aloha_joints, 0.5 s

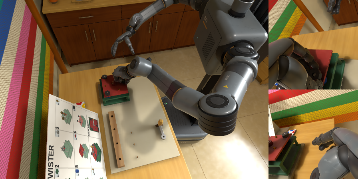R joints 21 71 -41 105 -65 23 -167, 526 -115 116, -9 80 -60, 100 9 -3, 96, tips 17 -13 122, 29 106 123, 6 107 125, -18 107 121. L joints 86 74 -101 128 49 -39 60, 529 91 117, 0 0 -100, -83 56 0, 19, tips 17 -28 123, 25 -65 125, 6 -62 125, -13 -40 60. Torso joints 622. Base. Camera 508 615 827, -4 -55 -84, -100 4 2
[1.493, 1.292, -1.759, 2.241, 0.856, -0.673, 1.046, 0.20, 0.017, -0.028, 0.123, 0.025, -0.065, 0.125, 0.006, -0.062, 0.125, -0.013, -0.040, 0.060, 0.364, 1.248, -0.720, 1.828, -1.129, 0.410, -2.921, 1.00, 0.017, -0.013, 0.122, 0.029, 0.106, 0.123, 0.006, 0.107, 0.125, -0.018, 0.107, 0.121, 0.622, 0.000, 0.000, 0.000]

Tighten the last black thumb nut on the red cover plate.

[1.596, 1.251, -1.728, 2.058, 1.840, -0.545, -0.280, 0.04, 0.018, -0.042, 0.120, 0.024, -0.058, 0.123, 0.006, -0.056, 0.121, -0.013, -0.042, 0.057, 0.369, 1.249, -0.723, 1.828, -1.131, 0.411, -2.915, 1.00, 0.017, -0.013, 0.122, 0.029, 0.106, 0.124, 0.006, 0.107, 0.125, -0.018, 0.107, 0.121, 0.621, 0.000, 0.000, 0.000]
